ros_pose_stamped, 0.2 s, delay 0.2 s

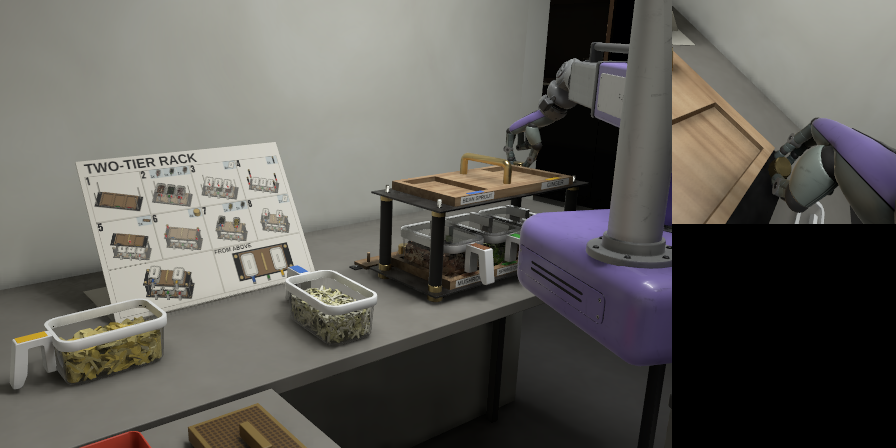R 774 -133 1001, 0 0 -100, 87 49 0, 18, tips 14 34 120, 25 66 123, 6 68 124, -8 31 74, -17 31 66. Base. Camera -608 609 1274, 94 -20 -27, -21 -98 0
pose: {position: {x: 0.7744, y: -0.1334, z: 1.0014}, orientation: {x: 0.507, y: 0.862, z: -0.001, w: 0.000}}
gripper: {position: 0.0183}
thumb: {thumb_x: 0.0138, thumb_y: 0.0335, thumb_z: 0.1200}
index: {index_x: 0.0249, index_y: 0.0660, index_z: 0.1230}
middle: {middle_x: 0.0057, middle_y: 0.0676, middle_z: 0.1235}
ring: {ring_x: -0.0082, ring_y: 0.0307, ring_z: 0.0745}
little: {little_x: -0.0169, little_y: 0.0308, little_z: 0.0660}
base: {forward: 0.0000, left: 0.0000, turn_left: 0.000}

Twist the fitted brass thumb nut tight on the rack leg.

pose: {position: {x: 0.7722, y: -0.1314, z: 1.0014}, orientation: {x: 0.715, y: 0.699, z: -0.003, w: 0.000}}
gripper: {position: 0.0031}
thumb: {thumb_x: 0.0207, thumb_y: 0.0606, thumb_z: 0.1069}
index: {index_x: 0.0212, index_y: 0.0468, index_z: 0.1174}
middle: {middle_x: 0.0056, middle_y: 0.0454, middle_z: 0.1135}
ring: {ring_x: -0.0081, ring_y: 0.0290, ring_z: 0.0683}
little: {little_x: -0.0156, little_y: 0.0295, little_z: 0.0607}
base: {forward: -0.0001, left: 0.0000, turn_left: 0.000}
